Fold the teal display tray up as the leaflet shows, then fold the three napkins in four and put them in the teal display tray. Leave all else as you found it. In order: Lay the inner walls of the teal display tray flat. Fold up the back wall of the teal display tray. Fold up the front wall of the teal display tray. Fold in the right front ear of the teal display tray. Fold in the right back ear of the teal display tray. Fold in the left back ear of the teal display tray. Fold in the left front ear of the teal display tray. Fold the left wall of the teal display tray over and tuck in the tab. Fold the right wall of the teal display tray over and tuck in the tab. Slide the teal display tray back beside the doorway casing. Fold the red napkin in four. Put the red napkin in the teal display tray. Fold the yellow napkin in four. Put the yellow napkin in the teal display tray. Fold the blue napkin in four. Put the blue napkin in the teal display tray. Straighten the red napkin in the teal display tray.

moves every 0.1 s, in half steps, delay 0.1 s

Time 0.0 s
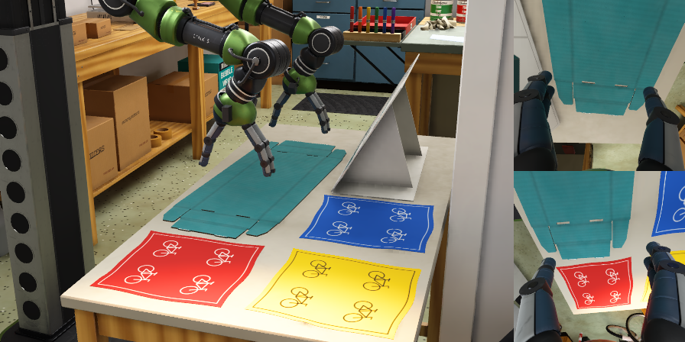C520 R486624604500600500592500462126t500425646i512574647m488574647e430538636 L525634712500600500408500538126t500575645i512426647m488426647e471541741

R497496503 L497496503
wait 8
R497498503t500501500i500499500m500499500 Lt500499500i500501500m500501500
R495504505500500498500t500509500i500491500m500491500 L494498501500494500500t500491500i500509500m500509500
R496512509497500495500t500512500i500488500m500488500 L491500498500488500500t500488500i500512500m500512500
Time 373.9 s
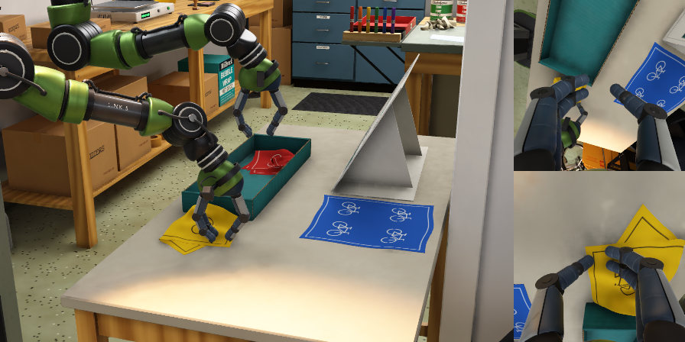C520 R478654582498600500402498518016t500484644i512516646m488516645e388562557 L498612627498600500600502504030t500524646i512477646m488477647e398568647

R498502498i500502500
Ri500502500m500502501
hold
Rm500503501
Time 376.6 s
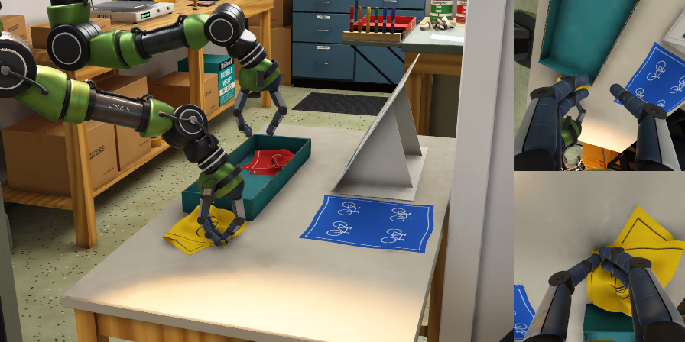C520 R479654582499600500402499518000t500495646i512507647m488509647e389561557 L498612627498600500600502504030t500524646i512477646m488477647e398568647

R496468499
R495452497
R493442495
R490438492500502500500
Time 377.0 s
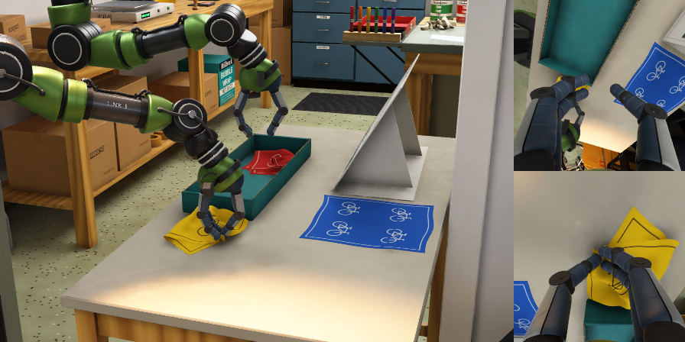C520 R478650582499600500402499518000t500495646i512507648m488508647e386562556 L498612627498600500600502504030t500524646i512477646m488477647e398568647

R490438488
R492438487500504500500
R492440487
R492440487
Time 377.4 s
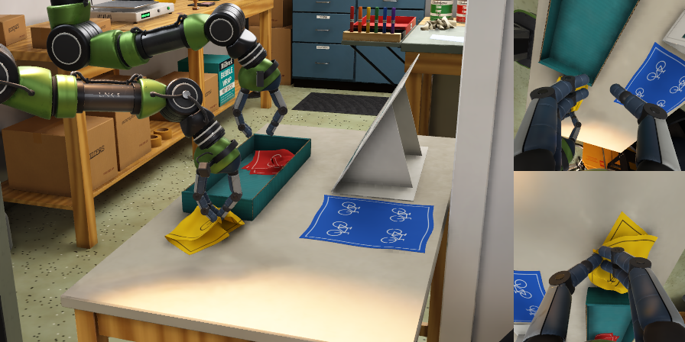C520 R477638580499600500402499519000t500495646i512507648m488508647e380565554 L498612627498600500600502504030t500524646i512477646m488477647e398568647

R492440487500502500500
R490442488500502502500
R492450491
R495464493500502502500
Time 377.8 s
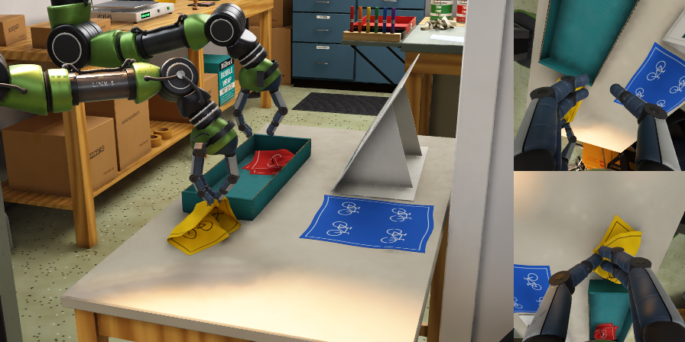C520 R476629578499600500402499521000t500495646i512507648m488508647e378565552 L498612627498600500600502504030t500524646i512477646m488477647e398568647

R497480494500502500500
hold
hold
hold
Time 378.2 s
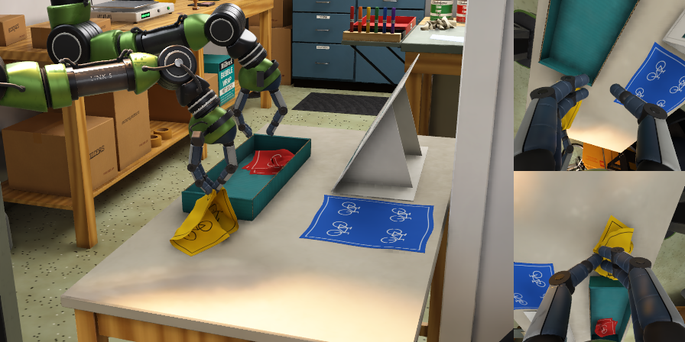C520 R476625577498600500402498522000t500495646i512507648m488508647e378565552 L498612627498600500600502504030t500524646i512477646m488477647e398568647

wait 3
R496488499
R493474497
R491454494500502500500
R486438490500504500500
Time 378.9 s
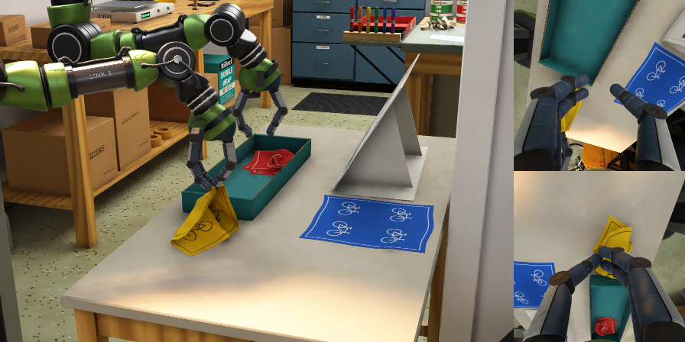C520 R475622577498600500402498522000t500495646i512507648m488508647e377566552 L498612627498600500600502504030t500524646i512477646m488477647e398568647

R486426488
R484422489500504500500
R484422489
R484424489500504500500
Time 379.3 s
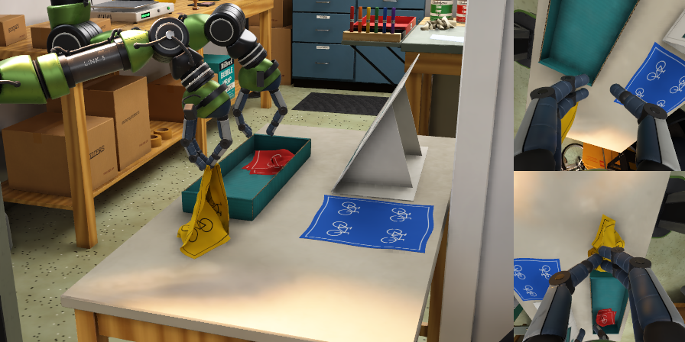C520 R473610575499600500403499524000t500495646i512507648m488508647e376566551 L498612627498600500600502504030t500524646i512477646m488477647e398568647

R484426489500504500500
R484424489
R484424489500504502500
R484422489500504502500
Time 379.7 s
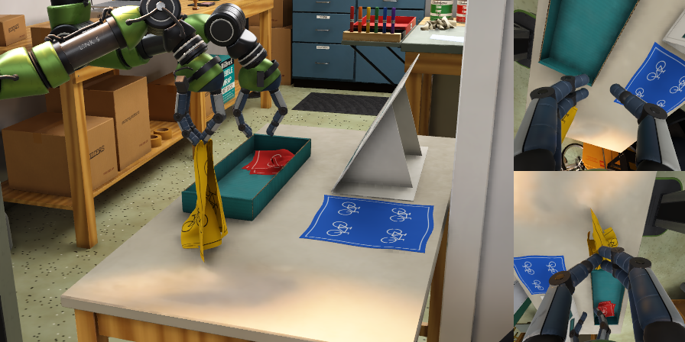C520 R470596573499600501403499526000t500495646i512507648m488508647e376566551 L498612627498600500600502504030t500524646i512477646m488477647e398568647

R484424489
R482424491498504500500
R484422491498504500500
R486424490500504500500
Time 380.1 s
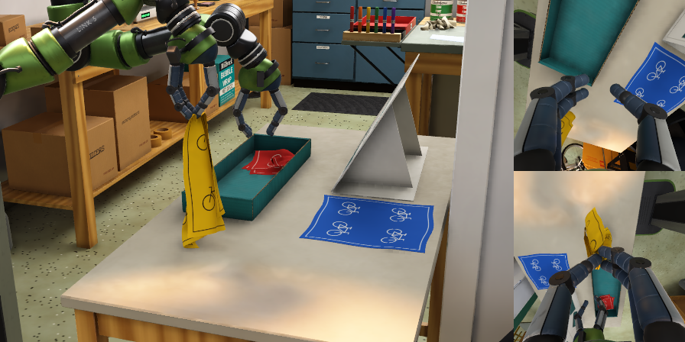C520 R468584571499600501404498528000t500495646i512507648m488508647e377566552 L498612627498600500600502504030t500524646i512477646m488477647e398568647

R488436492
R491452494500502500500
R493474497
R496488499
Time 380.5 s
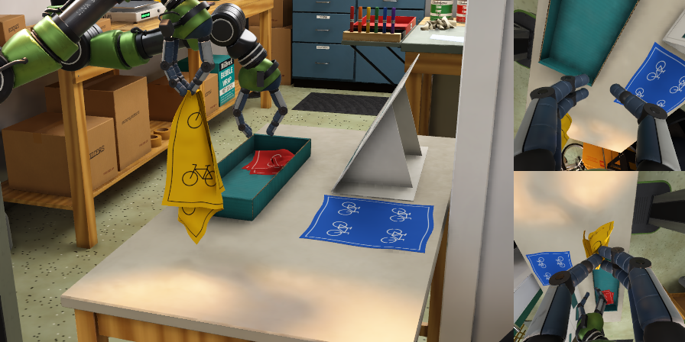C520 R467574570499600501405499530000t500495646i512507648m488508647e381565552 L498612627498600500600502504030t500524646i512477646m488477647e398568647

hold
hold
hold
hold
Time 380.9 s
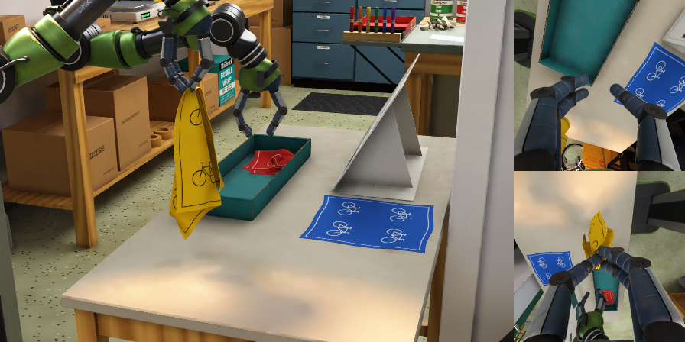C520 R466573570499600500405499530000t500495646i512507648m488508647e381564553 L498612627498600500600502504030t500524646i512477646m488477647e398568647

hold
hold
hold
hold
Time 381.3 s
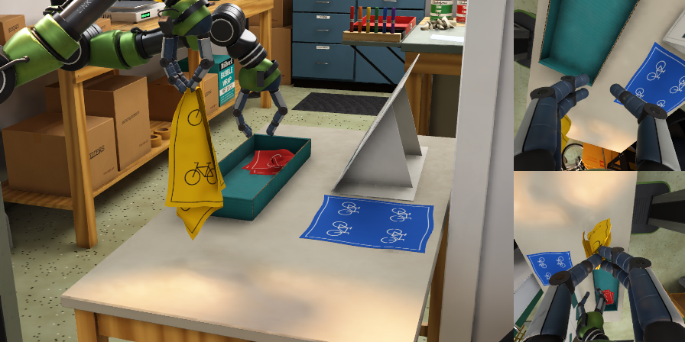C520 R466573570499600500405498530000t500495646i512507648m488508647e381564553 L498612627498600500600502504030t500524646i512477646m488477647e398568647

hold
hold
hold
hold
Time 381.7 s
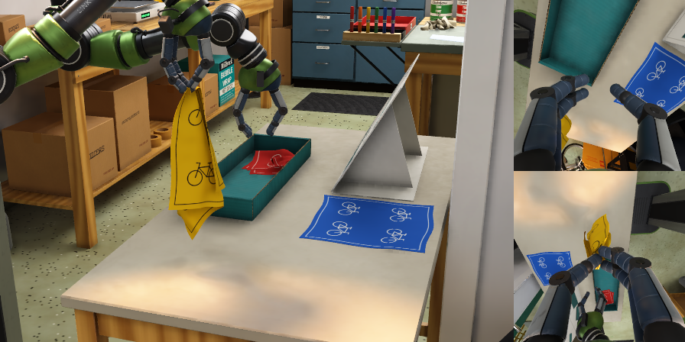C520 R467573570499600500405499530000t500495646i512507648m488508647e381564553 L498612627498600500600502504030t500524646i512477646m488477647e398568647

hold
hold
hold
hold
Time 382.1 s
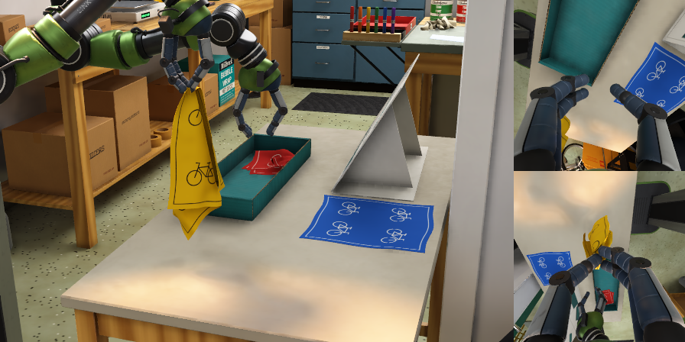C520 R467573570499600500405498530000t500495646i512507648m488508647e381564553 L498612627498600500600502504030t500524646i512477646m488477647e398568647

hold
hold
hold
hold
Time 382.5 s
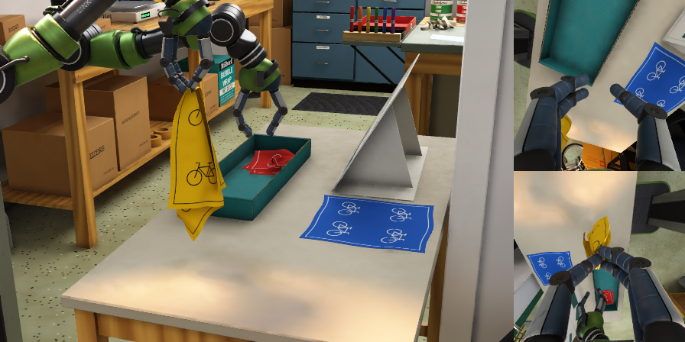C520 R467573570499600500405498530000t500495646i512507648m488508647e381564553 L498612627498600500600502504030t500524646i512477646m488477647e398568647

hold
hold
hold
hold
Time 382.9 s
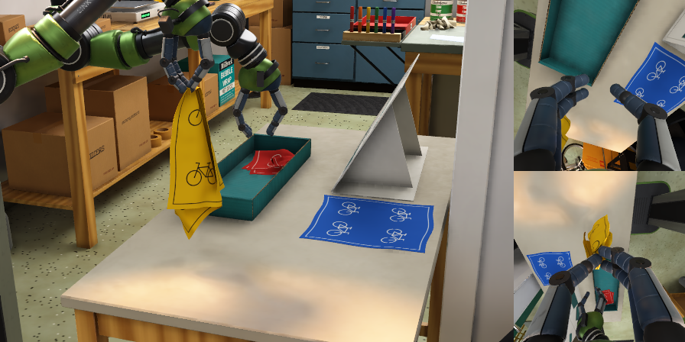C520 R467573570499600500405498530000t500495646i512507648m488508647e381564553 L498612627498600500600502504030t500524646i512477646m488477647e398568647

hold
hold
hold
hold
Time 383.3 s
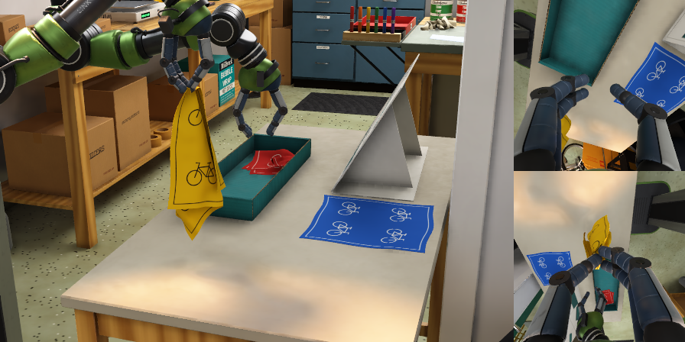C520 R467573570499600500405498530000t500495646i512507648m488508647e381564553 L498612627498600500600502504030t500524646i512477646m488477647e398568647

hold
hold
hold
hold
hold
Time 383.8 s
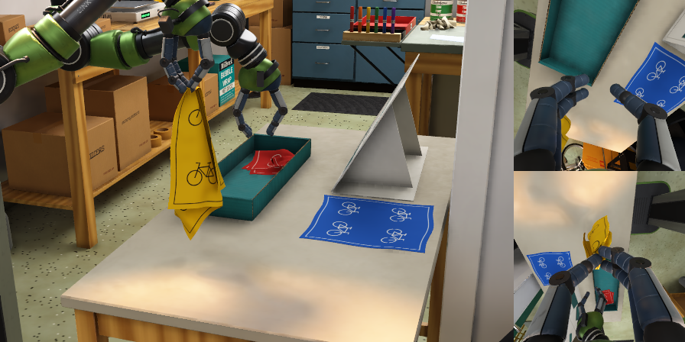C520 R467573570499600500405498530000t500495646i512507648m488508647e381564553 L498612627498600500600502504030t500524646i512477646m488477647e398568647

hold
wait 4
R500506490
R504516479500502500500
R510532457
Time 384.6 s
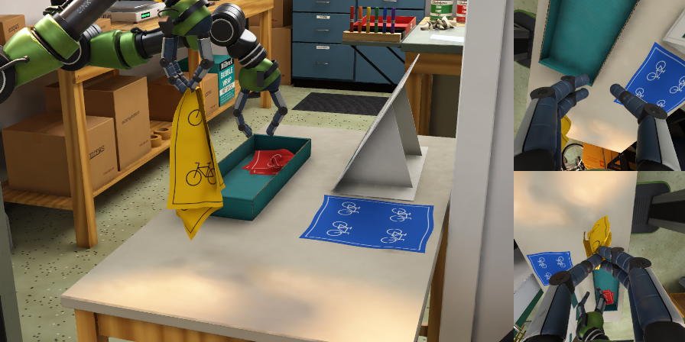C520 R467574570499600500405499530000t500495646i512507648m488508647e381564553 L498612627498600500600502504030t500524646i512477646m488477647e398568647

R515546440500504500500
R520556431
R522564431500504500500
R522566433
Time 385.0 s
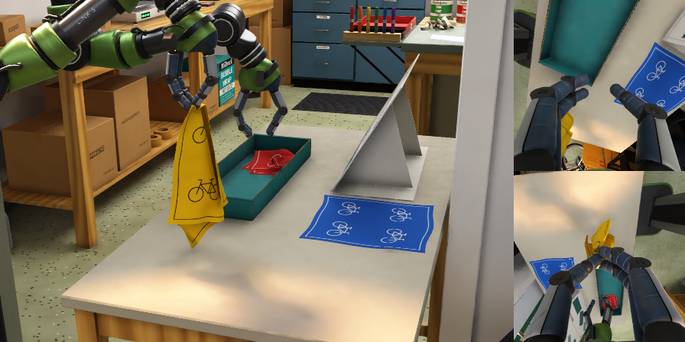C520 R470582560498600501405498532000t500495646i512507648m488508647e379565549 L498612627498600500600502504030t500524646i512477646m488477647e398568647

R521570437500504498500
R519568437500504498500
R519568437500504498500
R521566437500504498500
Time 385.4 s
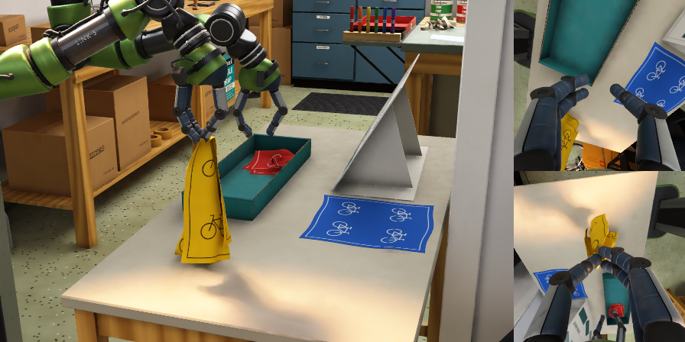C520 R474593550498600501406498533000t500495646i512507648m488508647e377566547 L498612627498600500600502504030t500524646i512477646m488477647e398568647

R521568437500504498500
R521570437500504500500
R519570437500504500500
R519570437500504498500
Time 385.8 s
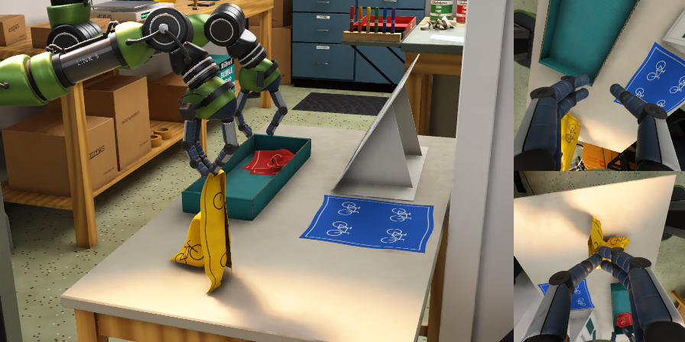C520 R478606538498600501407498536000t500495646i512507648m488508647e378566544 L498612627498600500600502504030t500524646i512477646m488477647e398568647

R517570440500504498500
R515570440500504498500
R517570440
R519570437498504498500
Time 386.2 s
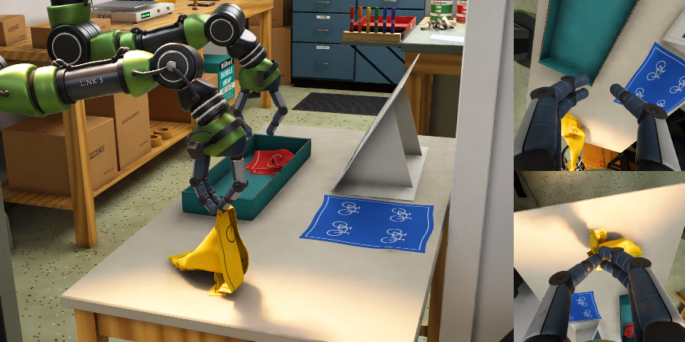C520 R482619527498600501408498538000t500495646i512507648m488508647e381565541 L498612627498600500600502504030t500524646i512477646m488477647e398568647

R521570437498504498500
R521572439500504498500
R521568439500504498500
R517558450
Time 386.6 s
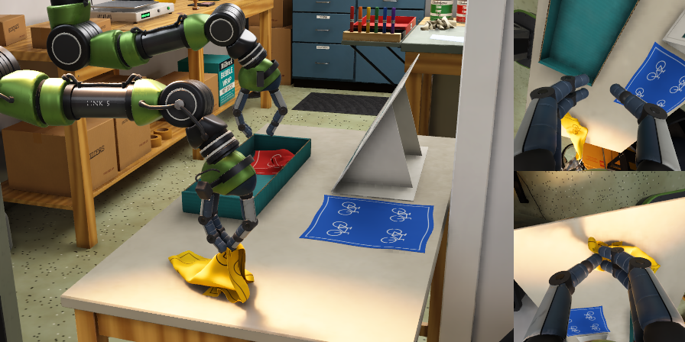C520 R486631517498600501408498540000t500495646i512507648m488508647e387563538 L498612627498600500600502504030t500524646i512477646m488477647e398568647

R511542463
R506522479
hold
hold
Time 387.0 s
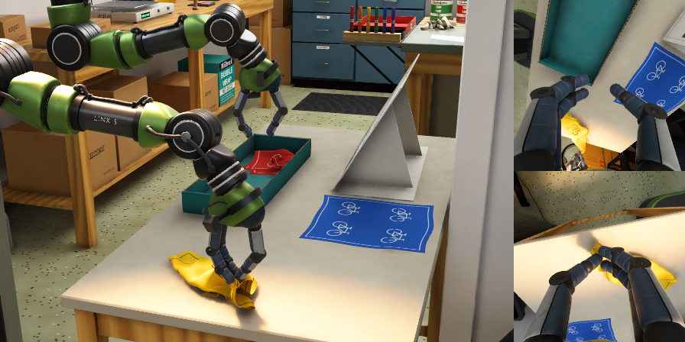C520 R489638511498600501409498541000t500495646i512507648m488508647e391561536 L498612627498600500600502504030t500524646i512477646m488477647e398568647

R496498501500502500500
hold
hold
hold
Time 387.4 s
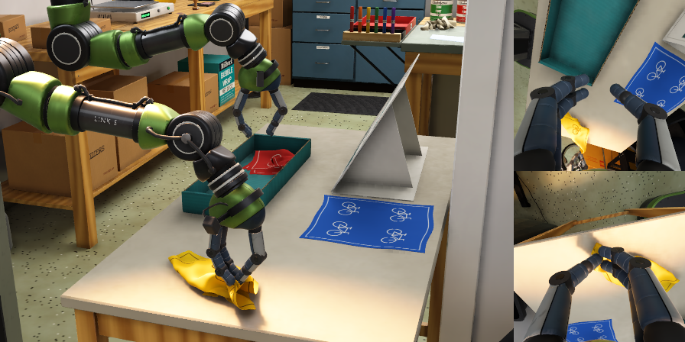C520 R489638510499600501409498542000t500495646i512507648m488508647e391561536 L498612627498600500600502504030t500524646i512477646m488477647e398568647

hold
R495486505500504498500 L495498493498500498500t500504500i500496500m500496500
R490472512499510496500 L489498484494498499500t500512500i500488500m500488500
R484450521499518494500 L481496473486498499500t500514500i500485500m500485500
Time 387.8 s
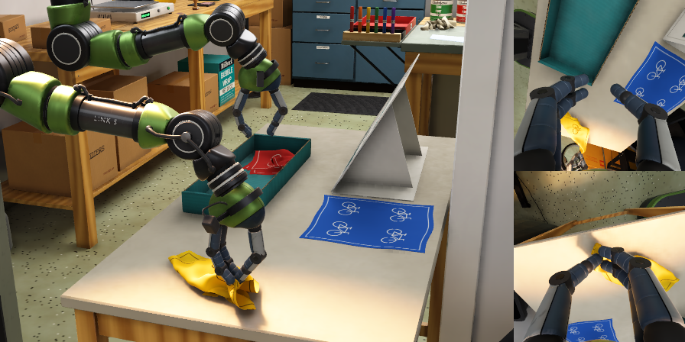C520 R488637511499600501410499544000t500495646i512507648m488508647e390562536 L498612626498600498600502504038t500528646i512473647m488473647e397568647

R477432531499526492500 L475494464479496498500i500489500
R472418538498532490500 L472494458475496497500
R471412540496534491500 L471494453475496497500
R472410538496534491500 L469494453475496498500
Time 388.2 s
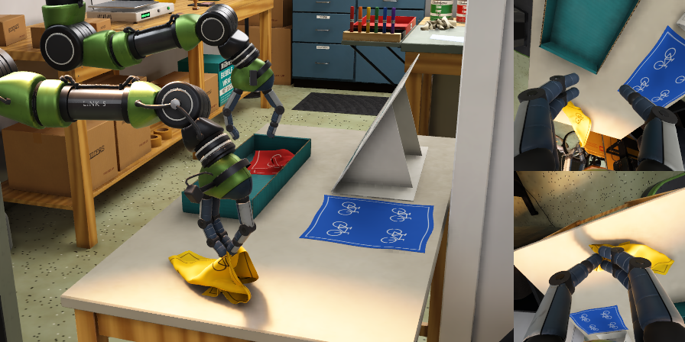C520 R485626516504600500417504556000t500495646i512507648m488508647e384564539 L494611620500599487600501506058t500538646i512463647m488462647e394569648

R474412537498534490500 L468494451475498498500
R476412537498534490500 L467496453473498497500
R476414537498534490500 L467496455473496497500
R478418537500534490500 L468498457473496497500
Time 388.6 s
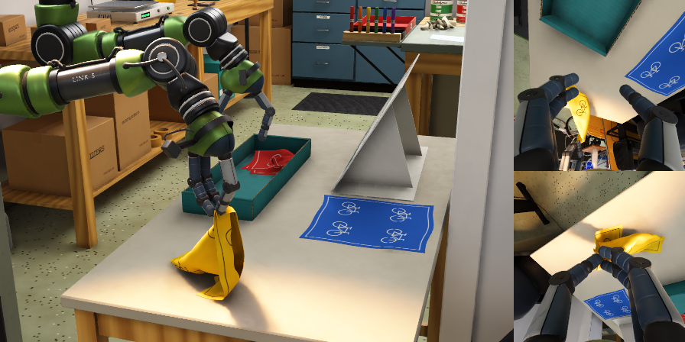C520 R481611522510599497431509571000t500495646i512507648m488508647e377566542 L489610611502596473600500508059t500539646i512463647m488462647e389569649

R480426532502536489500 L468498457473496497500
R483436528502536487500 L466502460475498497500
R486442525504536487500 L466504462475498497500
R487446527504536487500 L467506463475498498500
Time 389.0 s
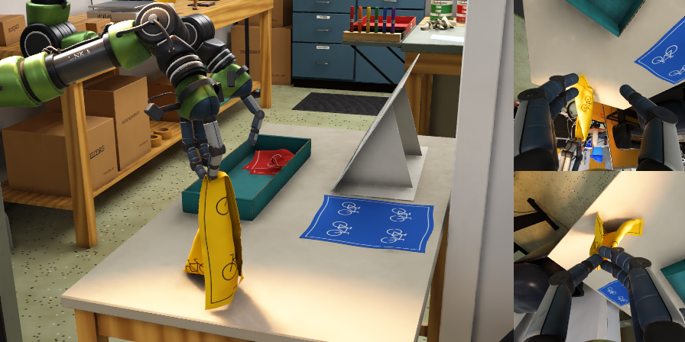C520 R478598528517598495448513584000t500495646i512507648m488508647e375566544 L484610603504591459599500510059t500539646i512463647m488462647e383568651

R489446527506536487500 L467506465473498499500
R487446527504536487500 L465506466473498497500
R488446525504536487500 L464506468473498497500
R486448523506536487500 L466506468473498497500
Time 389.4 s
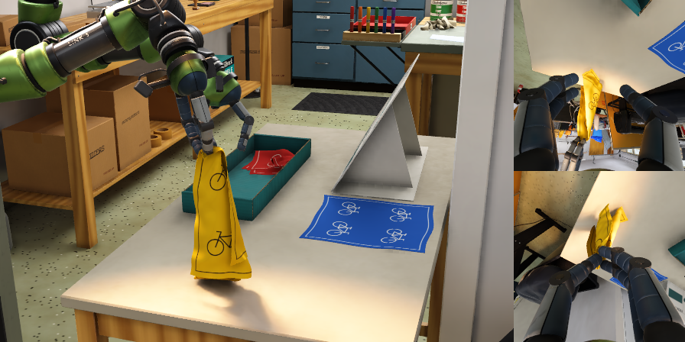C520 R476588532524597493471514595000t500495646i512507648m488508647e376566546 L478612596507582444599500511059t500539646i512463647m488462647e375567654

R486450523506536487500 L466508468473498497500
R488450525506536487500 L467508467473500497500
R489450527504536487500 L466510468475500497500
R489448527504536487500 L467508467475498497500
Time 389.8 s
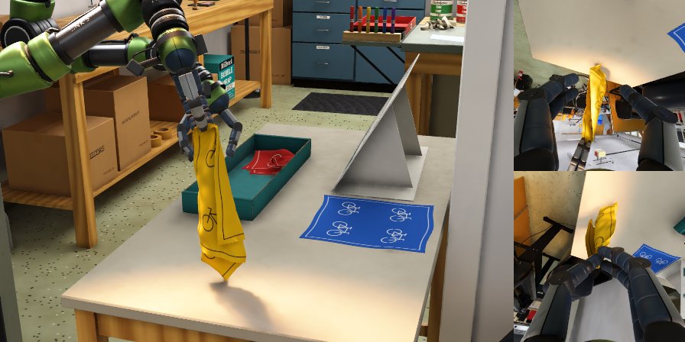C520 R474579537530595490494513599000t500496646i512507648m488508647e379565548 L472613590508572432599500512059t500539646i512463647m488462647e370566657

R486450525504534487500 L466506468475498498500
R490458520504528489500 L471504473479498498500
R490470514505522493500 L478504480484500499500
R493484507 L488500488
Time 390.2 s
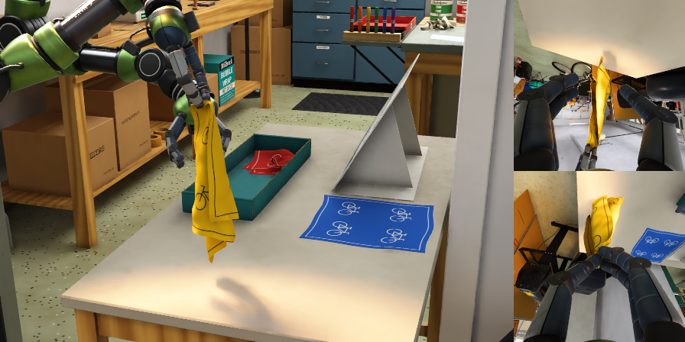C520 R472572540535593486512510599000t500496646i512507648m488508647e382565550 L468614585510563423599500513059t500539646i512463647m488462647e366564659

hold
hold
hold
hold
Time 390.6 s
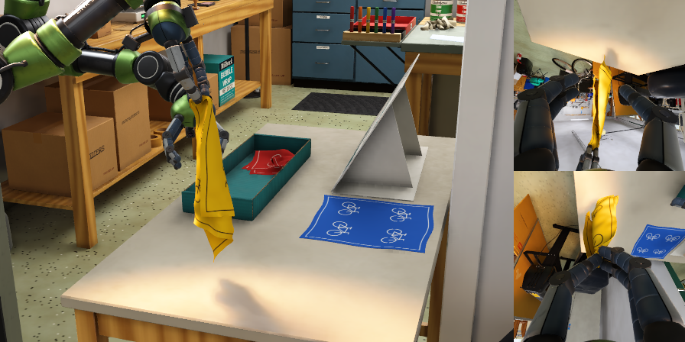C520 R472571541534593486515509598000t500496646i512507648m488508647e382564550 L467614584510562422599500513059t500539646i512463647m488462647e366564659

hold
hold
hold
hold
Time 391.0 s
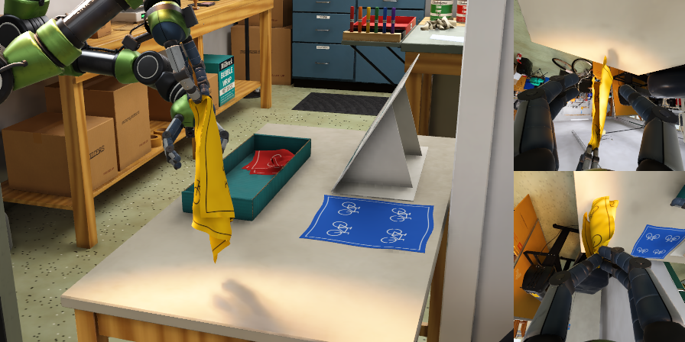C520 R472571541534593486515509598000t500496646i512507648m488508647e382564550 L467614584510562422599500513059t500539646i512463647m488462647e366564659

hold
hold
hold
hold
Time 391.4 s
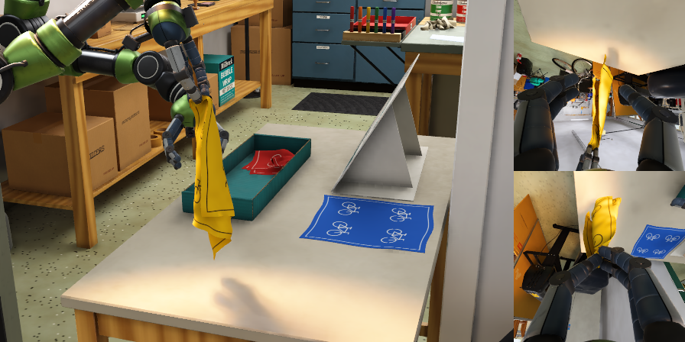C520 R472571541534593486514509599000t500496646i512507648m488508647e382564550 L467614584510562422599500513059t500539646i512463647m488462647e366564659

hold
hold
hold
hold
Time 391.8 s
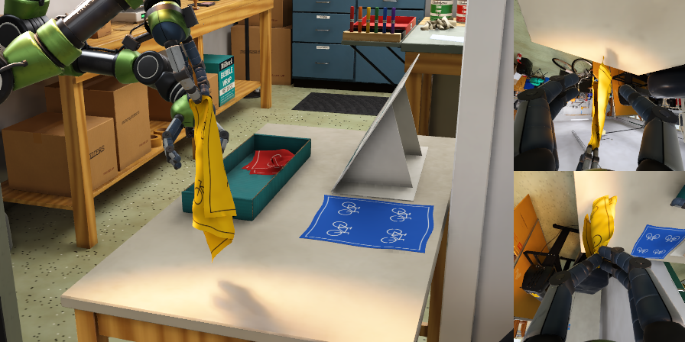C520 R472571541534593486514509599000t500496646i512507648m488508647e382564550 L467614584510562422599500513059t500539646i512463647m488462647e366564659

hold
hold
hold
hold
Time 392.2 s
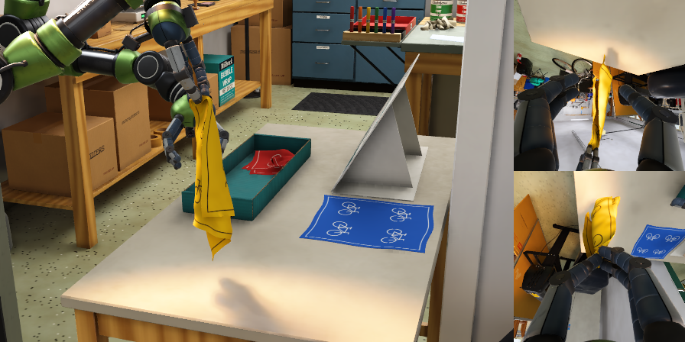C520 R472571541534593486514509599000t500496646i512507648m488508647e382564550 L467614584510562422599500513059t500539646i512463647m488462647e366564659

hold
hold
hold
hold
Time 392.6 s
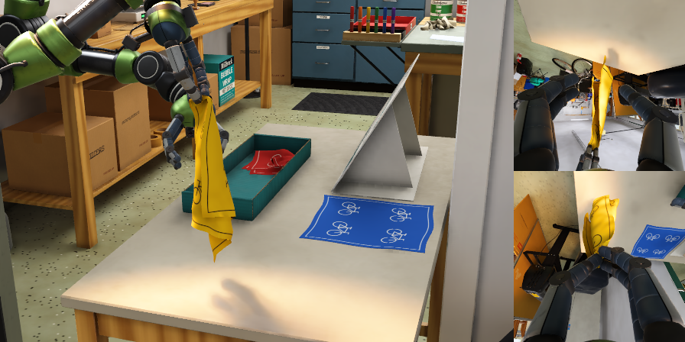C520 R472571541534593486514509599000t500496646i512507648m488508647e382564550 L467614584510562422599500513059t500539646i512463647m488462647e366564659

hold
hold
hold
hold
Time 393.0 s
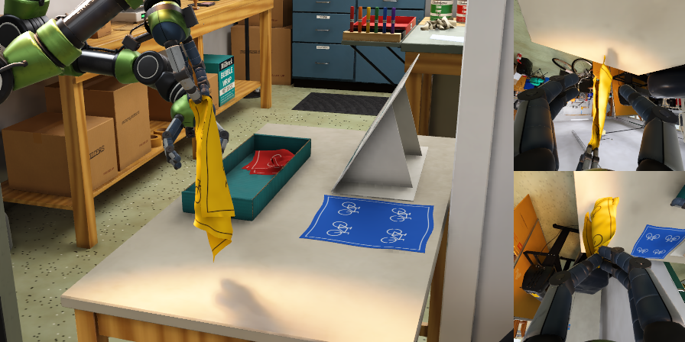C520 R472571541534593486514509599000t500496646i512507648m488508647e382564550 L467614584510562422599500513059t500539646i512463647m488462647e366564659

hold
hold
hold
hold
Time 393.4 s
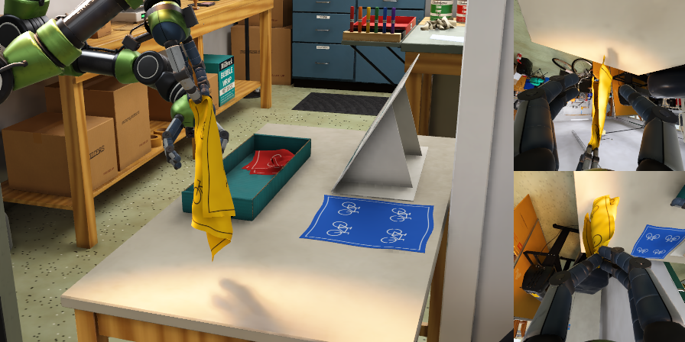C520 R472571541534593486514509599000t500496646i512507648m488508647e382564550 L467614584510562422599500513059t500539646i512463647m488462647e366564659

hold
hold
hold
hold
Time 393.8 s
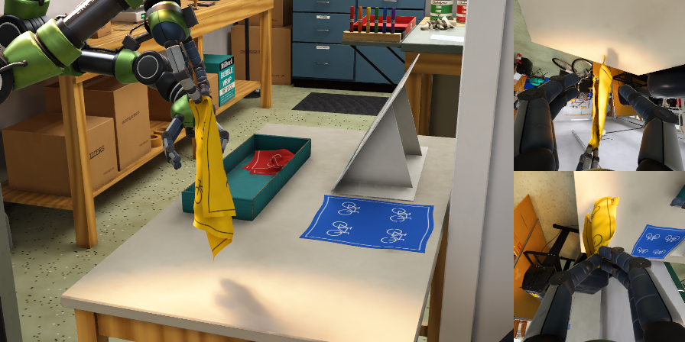C520 R472571541534593486514509599000t500496646i512507648m488508647e382564550 L467614584510562422599500513059t500539646i512463647m488462647e366564659

hold
hold
hold
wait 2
L495500495502498500500t500497500i500503500m500504500
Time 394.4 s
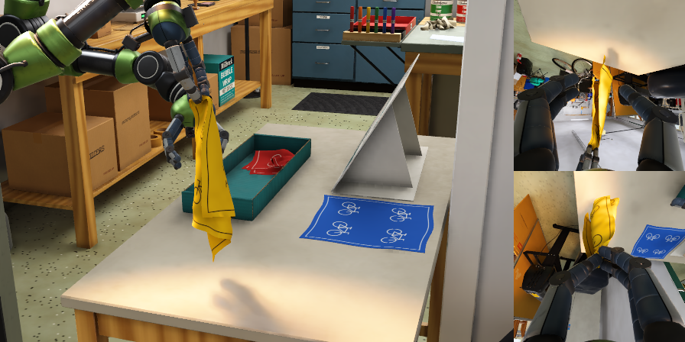C520 R472571541534593486514509599000t500496646i512507648m488508647e382564550 L467614584510562422599500513059t500539646i512463647m488462647e366564659

L492502489504494501500t500488500i500512500m500512500
L488504482509490502500t500488500m500512500
L487506476513488504500t500499500i500501500m500502500
L486508470515486503500t500495499i500504499m500505499
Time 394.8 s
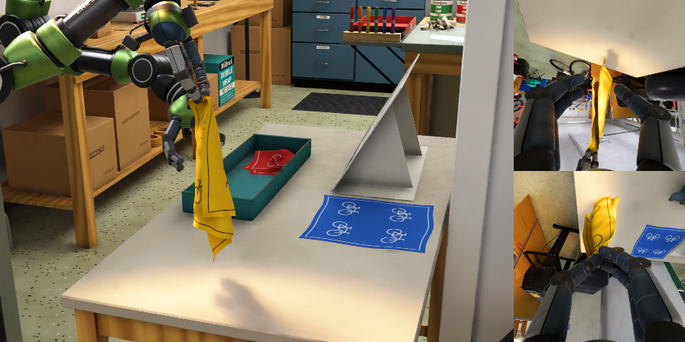C520 R472571541534593486514509598000t500496646i512507648m488508647e382564550 L466615582512565425598501517040t500529646i512472647m488472647e367564662

L488506468517486503500t500496500i500504500m500504500
L490506467517484503500t500495499i500504499m500505499
L492504467517484503500t500492498i500507499m500507498
L490506467515484503500t500498500i500501500m500502500
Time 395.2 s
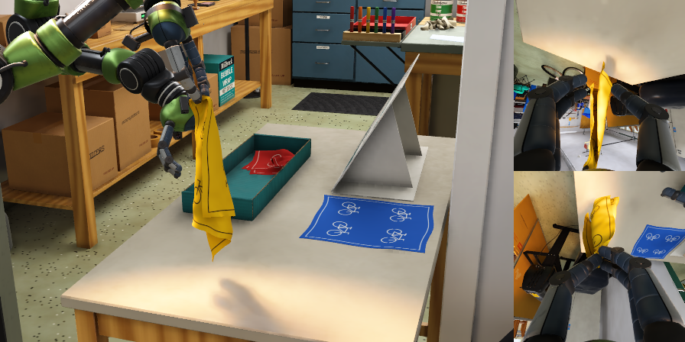C520 R472571541534593486514509598000t500496646i512507648m488508647e382564550 L465616577516572432597501525033t500526645i512475646m488475647e371565664

L489506465515484503500t500495499i500504499m500504499
L489506465515484503500t500503501i500499501m500498501
L489508463515484503500
L487510462508484501500
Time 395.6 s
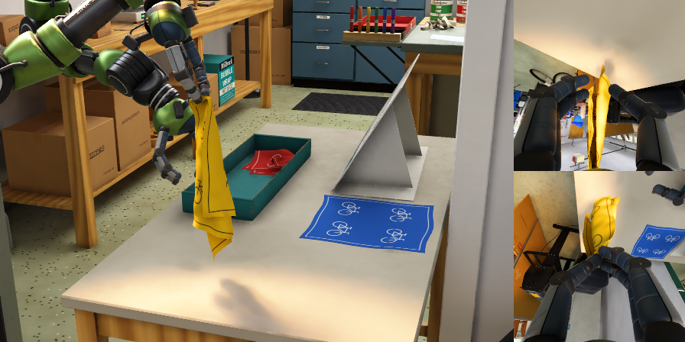C520 R472571541534593486514509598000t500496646i512507648m488508647e382564550 L463618572521578441594501534028t500523645i512477646m488478646e378566664

L486510460502484500500
L486510458495484497500
L486512456491484496500
L485512454489484494500
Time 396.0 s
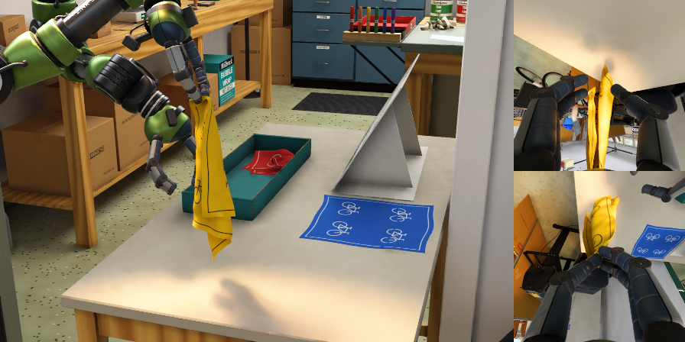C520 R472571540534593486514509598000t500496646i512507648m488508647e382564550 L462620565527578444590500543032t500525645i512476647m488476647e383567661

L485514452486484492500
L487514452486484492500
L489514451489484494500
L491510461491488496500
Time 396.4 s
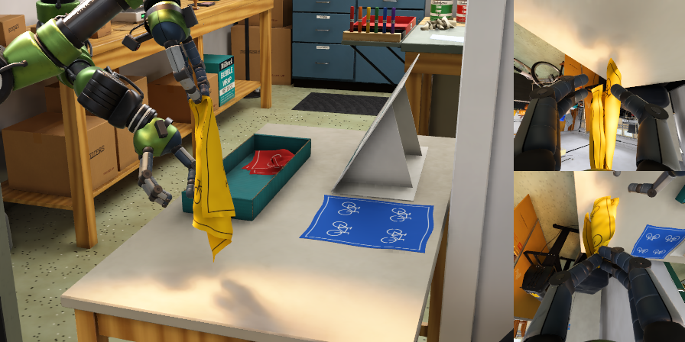C520 R472571540534593486514509598000t500496646i512507648m488508647e382564550 L460622555537572441585500553032t500525645i512476647m488476647e388568656

L493506471493490497500
R498498500
hold
hold
